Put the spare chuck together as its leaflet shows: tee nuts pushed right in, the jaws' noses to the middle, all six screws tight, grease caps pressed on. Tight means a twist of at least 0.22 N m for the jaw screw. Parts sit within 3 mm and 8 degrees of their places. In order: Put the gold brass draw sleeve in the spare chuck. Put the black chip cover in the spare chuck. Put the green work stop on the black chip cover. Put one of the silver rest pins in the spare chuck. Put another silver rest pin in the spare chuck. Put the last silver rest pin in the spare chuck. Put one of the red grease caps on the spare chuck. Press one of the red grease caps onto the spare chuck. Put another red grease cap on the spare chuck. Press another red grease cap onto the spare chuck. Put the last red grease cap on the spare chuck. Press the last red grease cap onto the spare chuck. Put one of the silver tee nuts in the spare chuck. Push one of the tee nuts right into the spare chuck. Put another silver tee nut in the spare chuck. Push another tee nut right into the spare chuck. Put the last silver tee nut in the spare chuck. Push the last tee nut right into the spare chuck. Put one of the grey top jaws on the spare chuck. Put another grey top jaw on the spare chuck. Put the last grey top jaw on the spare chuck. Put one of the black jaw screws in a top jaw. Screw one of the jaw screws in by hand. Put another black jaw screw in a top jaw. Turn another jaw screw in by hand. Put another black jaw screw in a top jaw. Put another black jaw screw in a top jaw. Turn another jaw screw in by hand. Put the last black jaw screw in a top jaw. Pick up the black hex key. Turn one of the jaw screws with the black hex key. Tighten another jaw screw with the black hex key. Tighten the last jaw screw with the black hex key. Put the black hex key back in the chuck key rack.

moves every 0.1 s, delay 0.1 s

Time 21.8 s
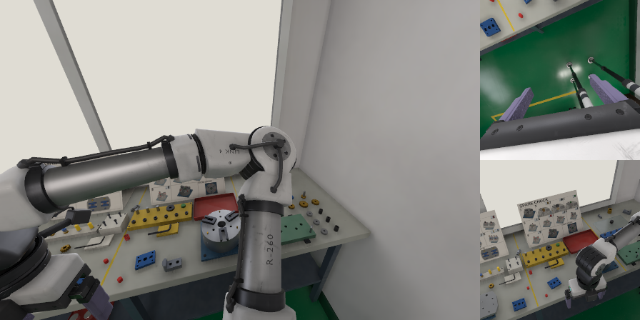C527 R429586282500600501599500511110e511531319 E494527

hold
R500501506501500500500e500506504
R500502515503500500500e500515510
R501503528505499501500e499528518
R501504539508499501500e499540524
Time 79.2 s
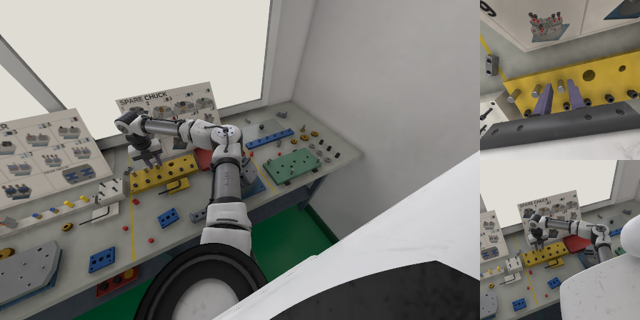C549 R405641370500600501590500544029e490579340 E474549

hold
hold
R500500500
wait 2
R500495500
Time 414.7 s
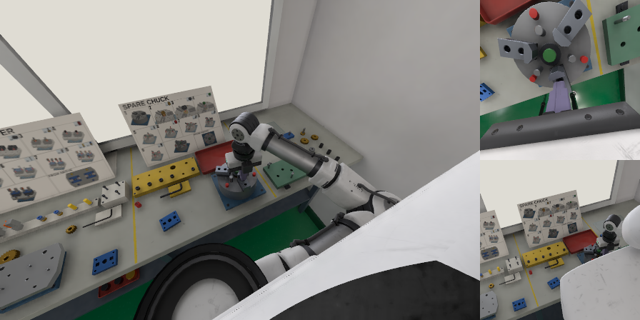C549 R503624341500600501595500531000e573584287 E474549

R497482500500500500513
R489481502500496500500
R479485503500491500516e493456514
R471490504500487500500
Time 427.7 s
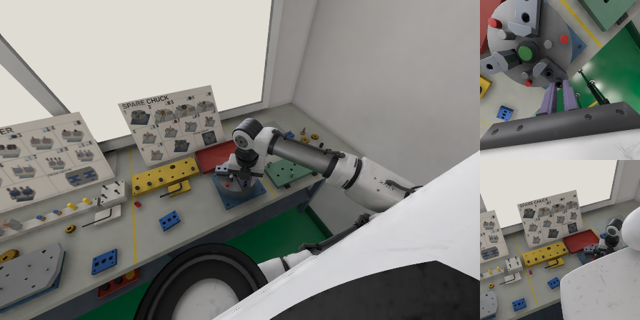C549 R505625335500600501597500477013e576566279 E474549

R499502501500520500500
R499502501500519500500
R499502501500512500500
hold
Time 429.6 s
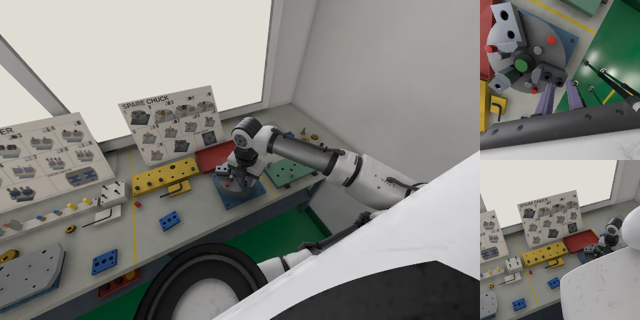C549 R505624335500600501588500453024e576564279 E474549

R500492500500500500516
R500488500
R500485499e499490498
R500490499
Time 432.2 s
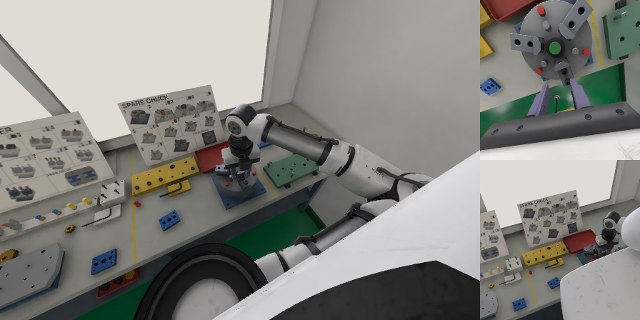C549 R500617338499600500594501535040e574566285 E474549

R497499503501484500500
R498500503501484500500
R498500502500484500500e499500504
R497499502500485500500
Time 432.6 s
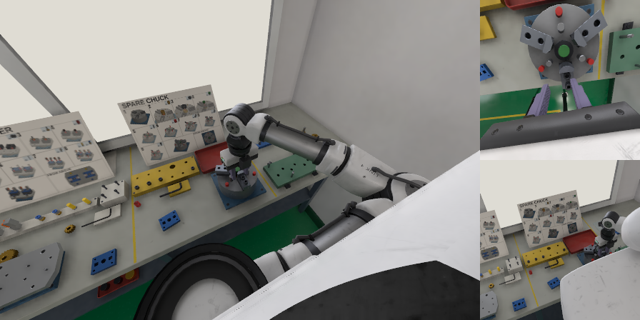C549 R499618339499600501583500556040e573568287 E474549

R497499502500485500500
R497501502500484500500
R497499502500484500500
R497499502500484500500
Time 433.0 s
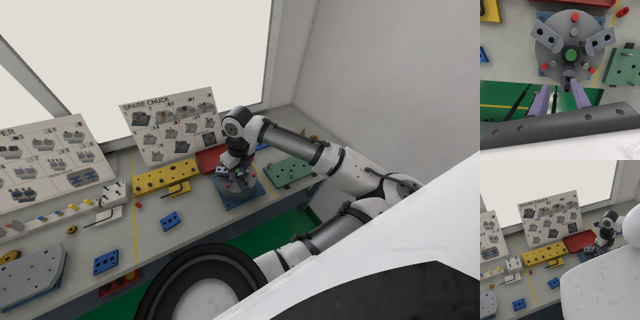C549 R497619340499600500568500573040e573571289 E474549

R498500502500485500500
R498500502500485500500
R497500502500485500500
R498500502500488500500
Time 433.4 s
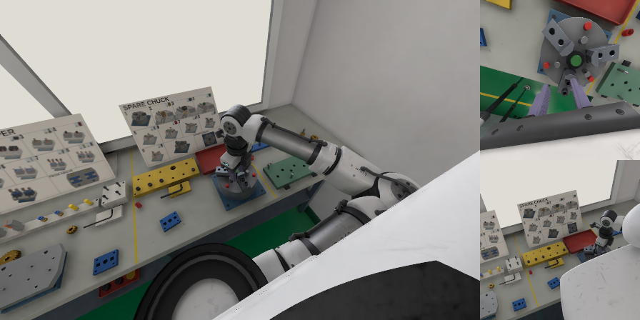C549 R496619341499600500550501586040e572572291 E474549

R499500501500493500500
hold
hold
R493499503500497500503
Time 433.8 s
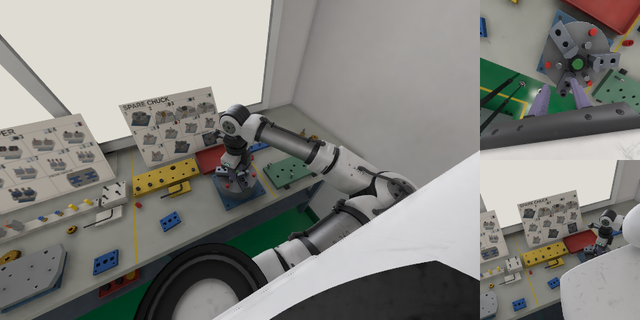C549 R496619341499600500545501590040e572573291 E474549

R485499507500493500495
R475499511500489500500
R469499513500486500492
R466498514501484500500
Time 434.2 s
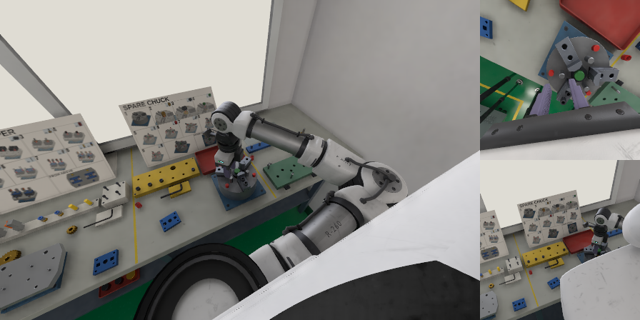C549 R487618345499600500531501595032e566572301 E474549

R466498515501484500497e475495531
R466499515500484500500
R466501515500484500500
R467504516500484500500
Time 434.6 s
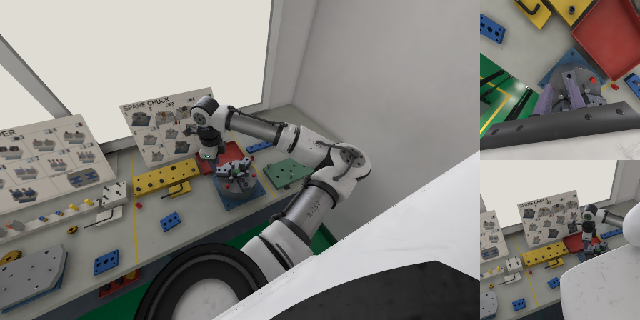C549 R472618351499600500508501600029e555572314 E474549

R469507518500484500500
R470513520501484500500e473504521
R471517520501484501503
R472518521500484501500
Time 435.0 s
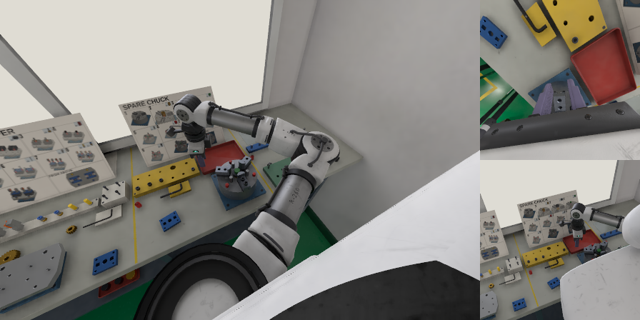C549 R460621359499600499484500599029e543571324 E474549

R473518522500484500500
R475521520501485500500e474507515
R477522517501485500496
R482528514501489500500
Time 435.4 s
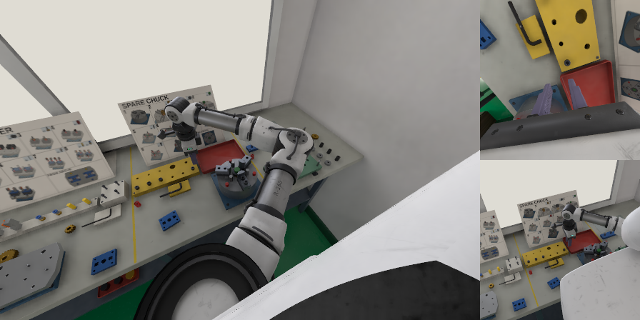C549 R449629367499600499462501593032e532575330 E474549

R486533510500494500500
R493529506500497501506
R498518502e498507500
R500508500501500500500
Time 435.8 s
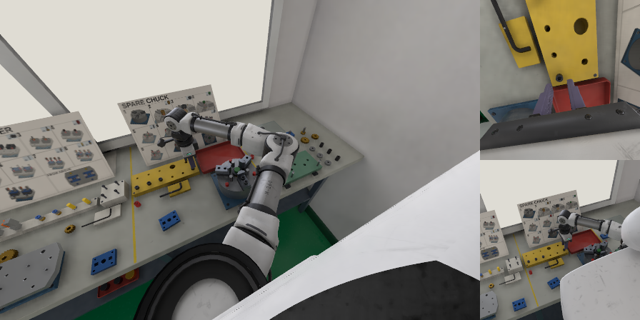C549 R445641370499600499456501590028e528582332 E474549

hold
hold
hold
hold
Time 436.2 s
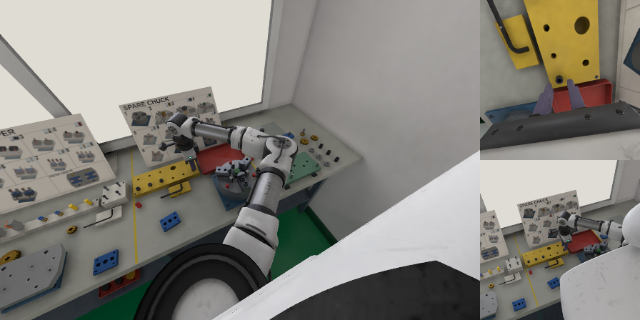C549 R445643370499600500457500590028e528583332 E474549

hold
hold
R501507500500500500503
R502513500
R502514501
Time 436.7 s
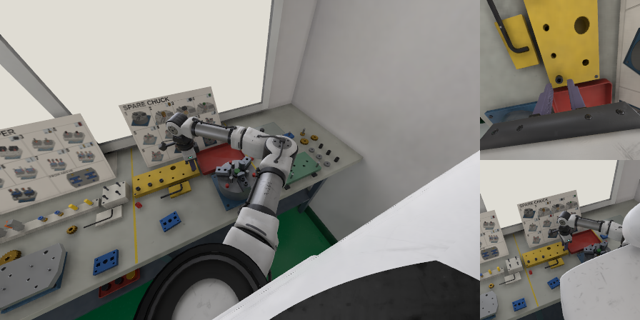C549 R445645370499600500457500590028e528584332 E474549

R501510501
R500507500500500500503
R499504500500500500495
hold
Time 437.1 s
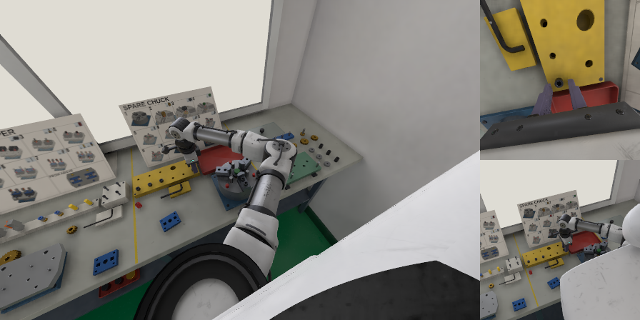C549 R446649370499600500457500590031e528586332 E474549

hold
R500500500500500500469
hold
hold
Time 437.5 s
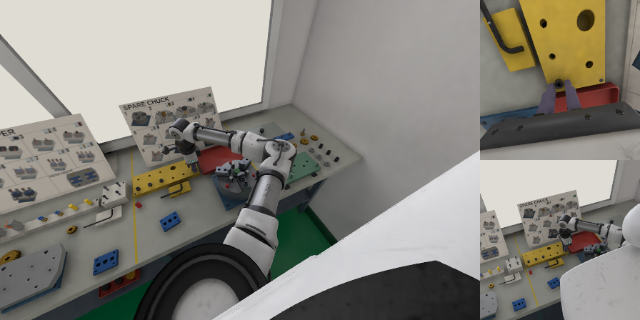C549 R446649370499600500457500590016e528586332 E474549

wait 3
R500498500
R500495500
R500488500
R500481500
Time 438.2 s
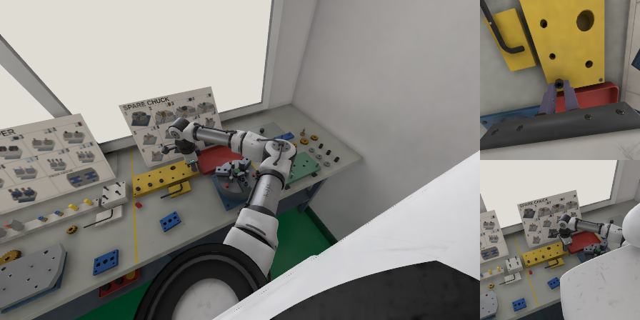C549 R446648370499600500457500590016e528585332 E474549

R500476499
R502474499
R509473499500496500500
R516473499500490500500
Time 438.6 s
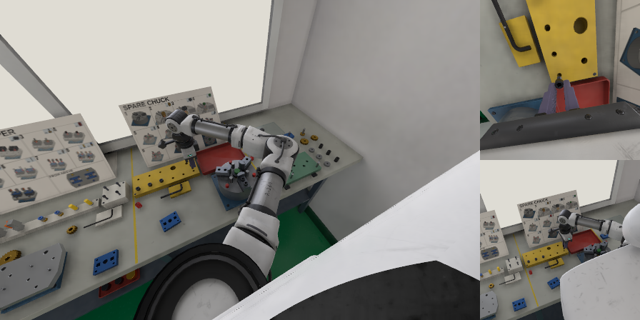C549 R446637370499600500456500590016e529581331 E474549

R521473498500486500500
R524474497499485500500
R526475497499484500500
R527475497500484500500
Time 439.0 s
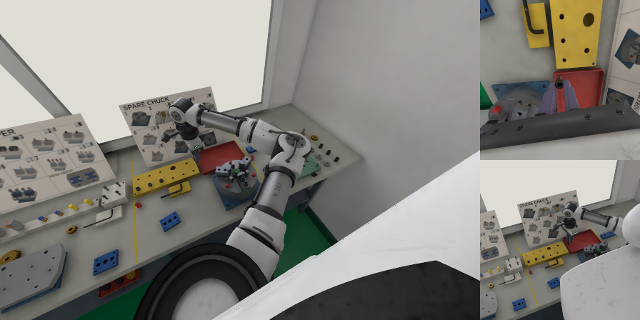C549 R455626369499600499439500579016e537576327 E474549

R529477498500484500500e522481486
R532480497500484500500
R539485496500484500500
R544491495500485500500
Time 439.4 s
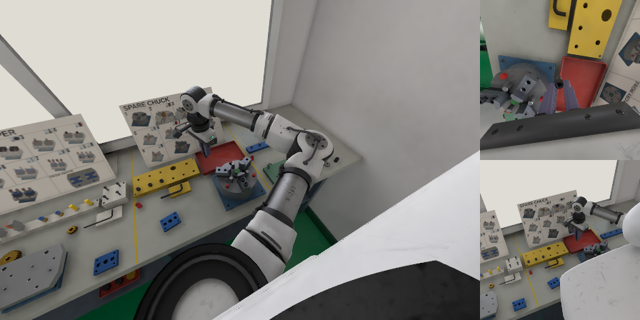C549 R468617368499600500422500563016e547572320 E474549

R546494496500485499500
R546494496500485499500e527499474
R546494496500484500500e526495472
R546495496500485500500e525485470
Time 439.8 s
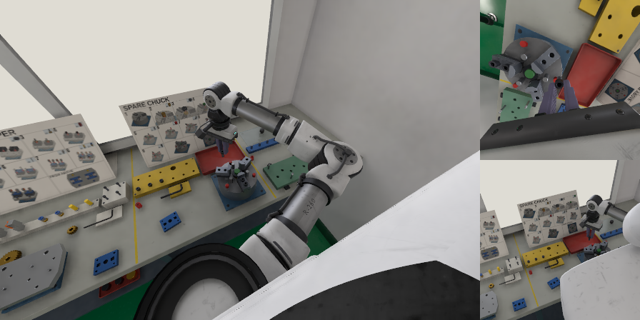C549 R488614365500600500410500544016e559571309 E474549

R540499497500487500500e520487473
R531506497500489500500
R518516498499493500500
R507521500
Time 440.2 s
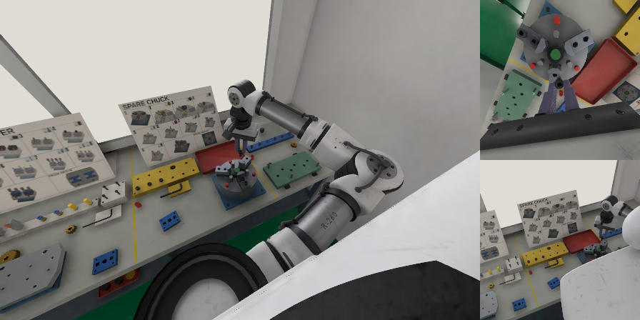C549 R504615364499600499403500526016e566569300 E474549

R501519500
R500512500
R500505500
hold
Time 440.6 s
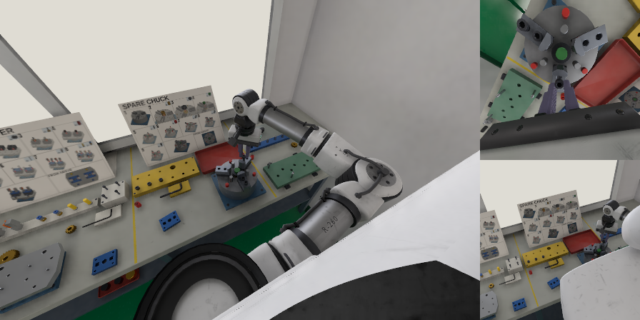C549 R504621364500600499403500526016e567572300 E474549

hold
hold
R501501501
R501501502
R501501502
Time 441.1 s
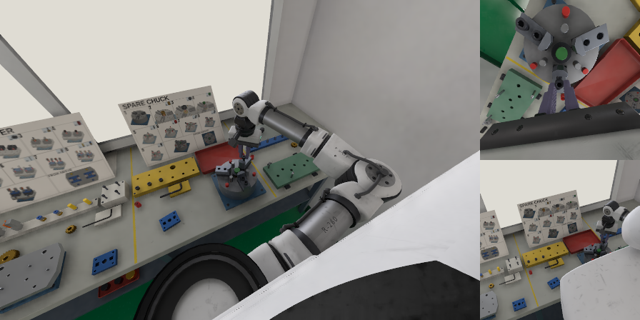C549 R504621364499600499403500526016e566572300 E474549

R500501501
hold
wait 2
R500501500
R500502500
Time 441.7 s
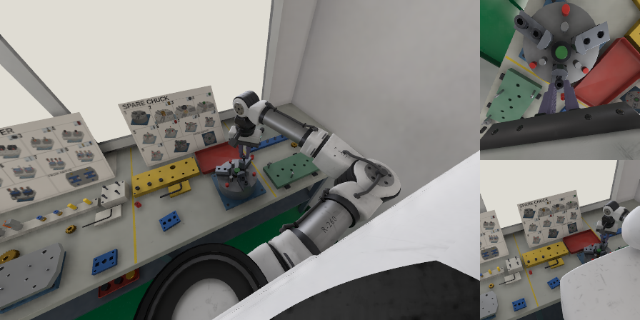C549 R504621365500600499403500526016e566573300 E474549

R500504500
R500505500
hold
hold
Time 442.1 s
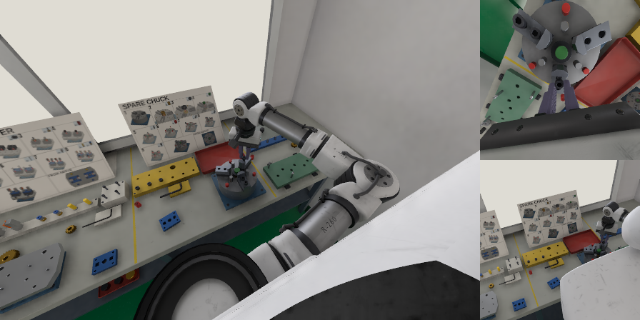C549 R504623365500600499403500526016e566574300 E474549

hold
R500503500
R500505500
R500506500
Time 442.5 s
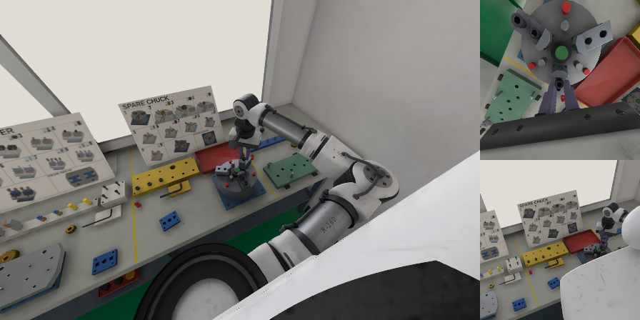C549 R504624364500600499403500526016e566574300 E474549

R500505500
R500505500
R500504500500501500500
R500502500500508500500
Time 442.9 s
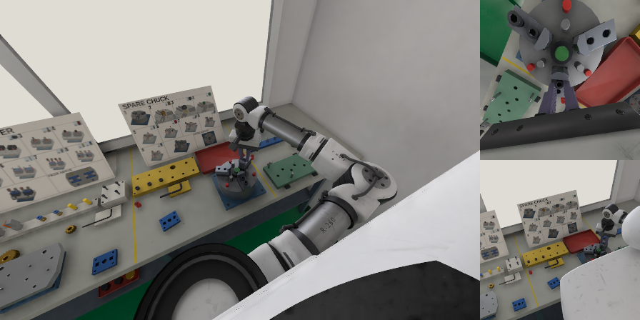C549 R504626365500600499404500528016e567575300 E474549

R500502500500515500500
R500502500500518500500e501498499
R500502500500519500500
R501502500500519500500
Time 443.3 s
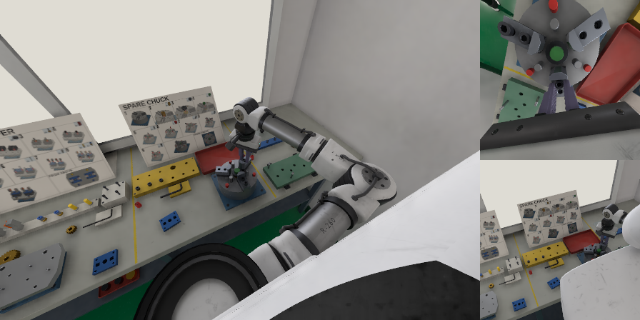C549 R504627365500600499412500548016e567576300 E474549

R501502500500519500500
R500502499500519500500
R500502499500519500500
R500502499500519500500
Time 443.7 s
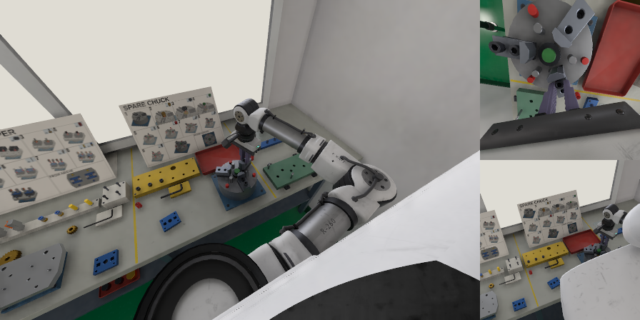C549 R505627364500600499429500570016e567576299 E474549

R500502500500517500500
R500502500500511501500
hold
hold
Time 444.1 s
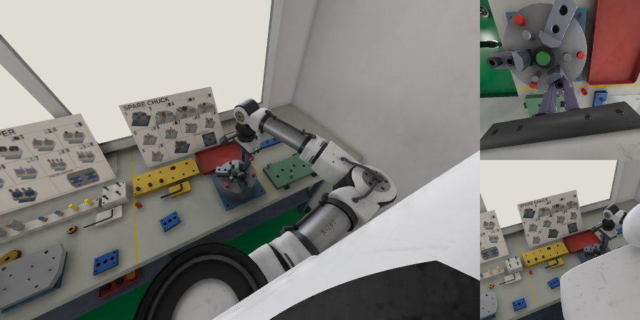C549 R505627364499600500441500581016e567577299 E474549

R499500500
R499500500500500500514
R499500500500500500506
hold
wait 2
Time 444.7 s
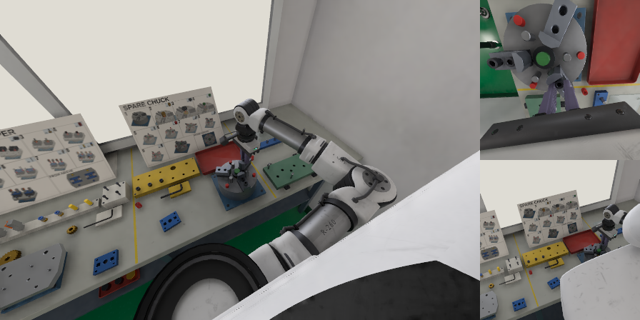C549 R505627364499600500441500581019e567577299 E474549

hold
hold
hold
R501500500500499500500
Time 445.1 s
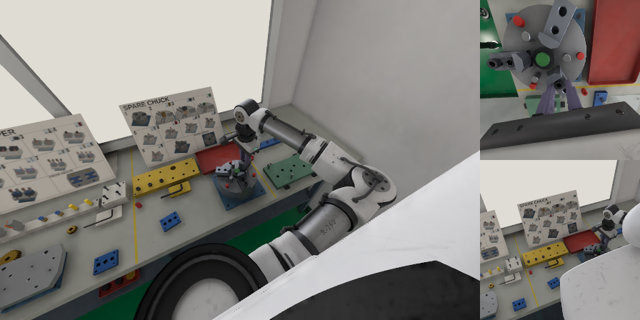C549 R505627364499600500441500581022e567577299 E474549

R500499501500493500500
R500498501500486500500
R499499501500482500500
R499500501500481500500
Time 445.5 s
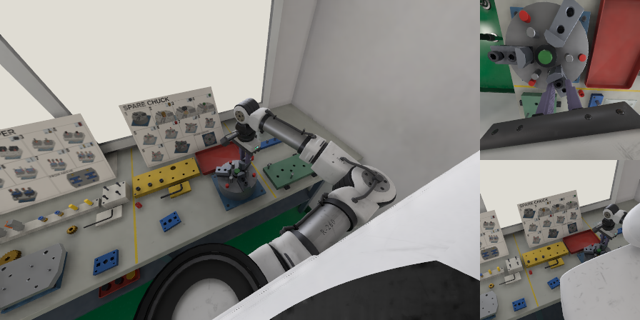C549 R505627364499600499428500570022e567577299 E474549

R499500501500481500500
R499500500500481500500
R499500500500482500500
R499500500500482500500
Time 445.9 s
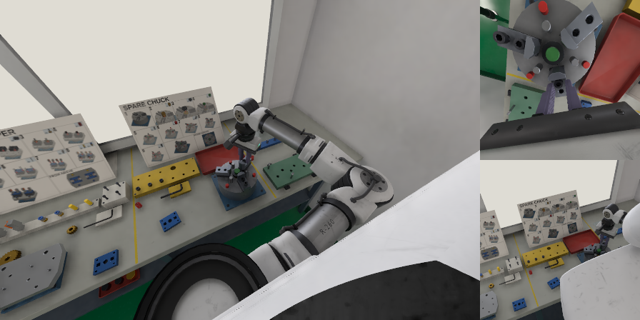C549 R504627364499600499412500548022e567578300 E474549

R499500501500482500500
R499500501500483500500
R500500500500489500500
hold
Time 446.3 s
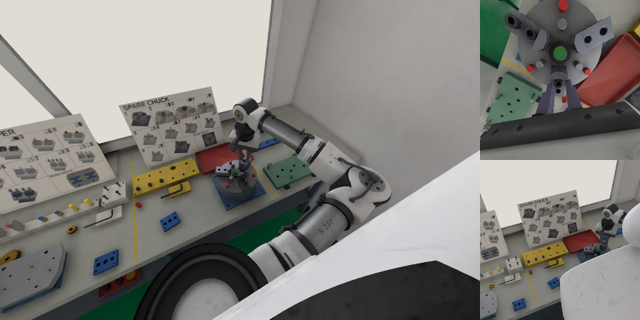C549 R504627365500600499404500527022e566579300 E474549

R500500500500499500500
R500500500500500500479
hold
hold
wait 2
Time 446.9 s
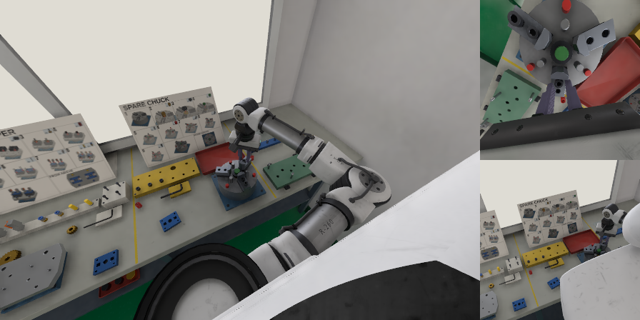C549 R504627364500600499403500526016e566579300 E474549

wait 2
R500502500
R500503500500501500500
R500503500500507500500
R500504500500514500500
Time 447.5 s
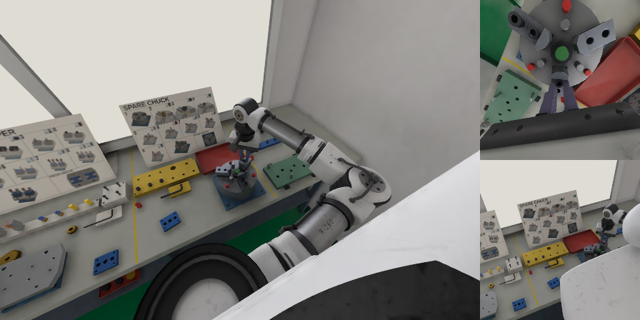C549 R504627365500600499405500530013e566579300 E474549

R500504500500518500500
R500504500500519500500
R501504500500519500500
R501503500500519500500
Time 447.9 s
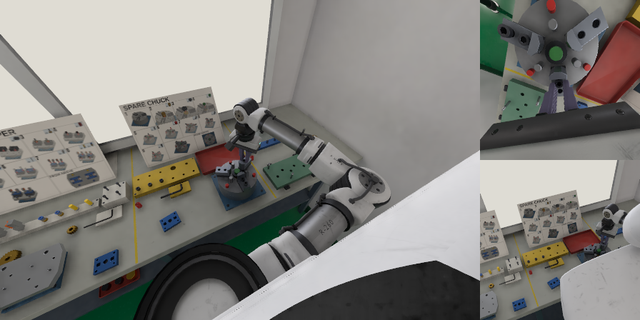C549 R505627365500600499414500551013e566580300 E474549

R500503500500520500500
R500503500500520500500
R500503500500519500500
R500503500500517500500
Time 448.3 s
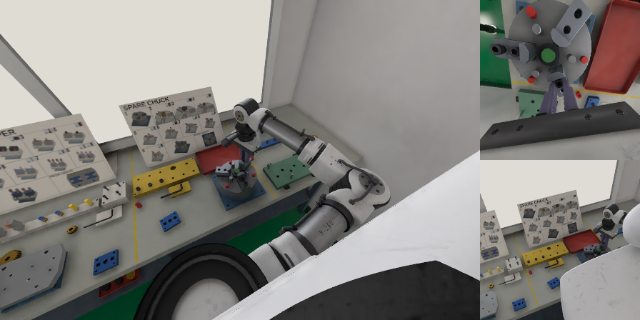C549 R505627364500600499431500572013e567580300 E474549

R500503500500511501500
R500503500500505501500
hold
hold
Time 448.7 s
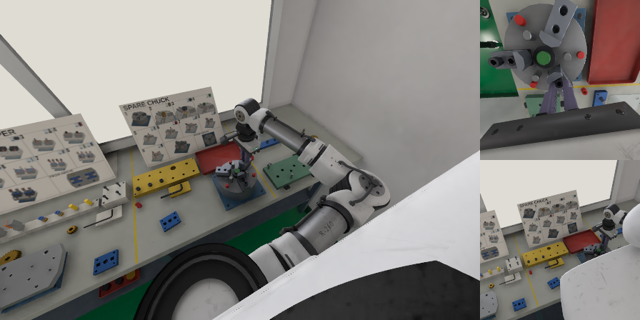C549 R505627364499600500441500581013e567581299 E474549

R499501501
R499498501
hold
hold
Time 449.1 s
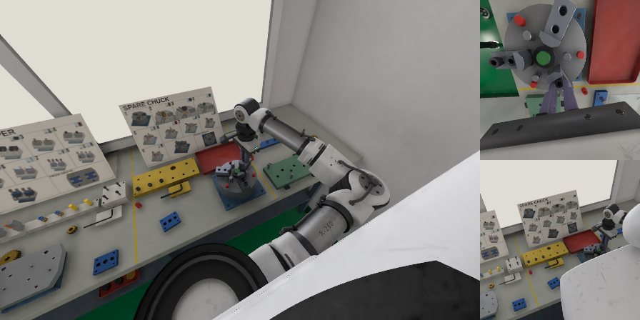C549 R505627364500600499441501581013e567581299 E474549

R500498500501500500514
R500498500500500500510
hold
hold
hold
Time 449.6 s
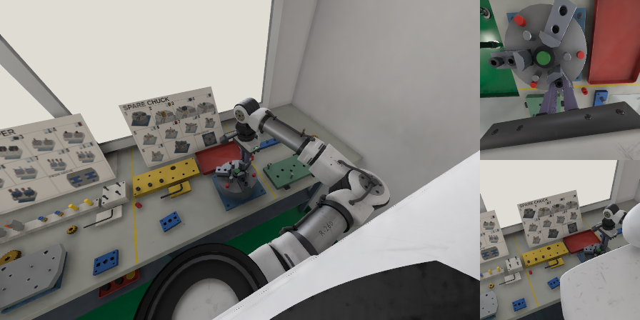C549 R505626364500600499441501581027e567581299 E474549

hold
hold
R499497500
R499493500
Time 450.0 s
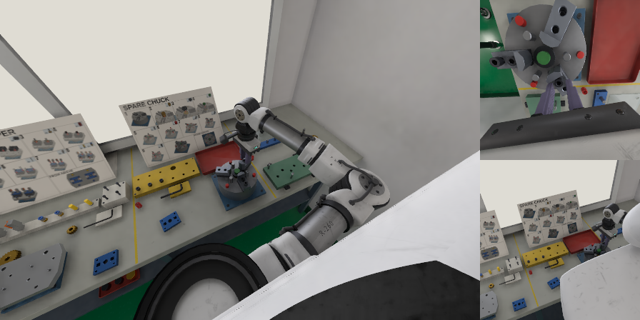C549 R505625364500600499441500581023e567580300 E474549

R500488500
R500486500
R500490500
hold
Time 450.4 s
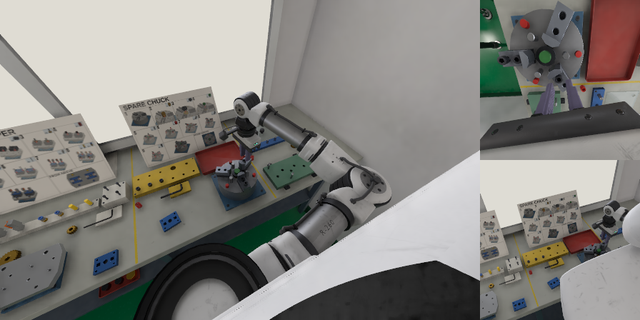C549 R505621364500600499441500581023e566578300 E474549

hold
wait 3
R500501500
hold
hold
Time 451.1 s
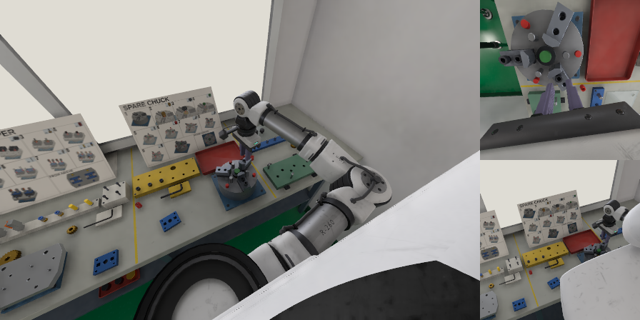C549 R505621364500600499441501581023e566578300 E474549

hold
R494494499501500500505
R487489498e497476504
R477491497500501500500
R470497496
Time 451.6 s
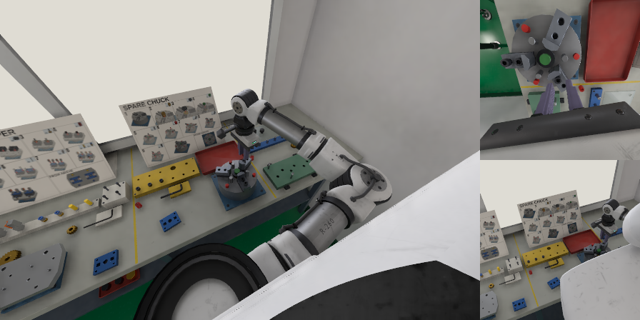C549 R501619364500600500441500581025e565572302 E474549

R463502495e485499519
R459503495
R457502495500501500500
R456502495e477498523
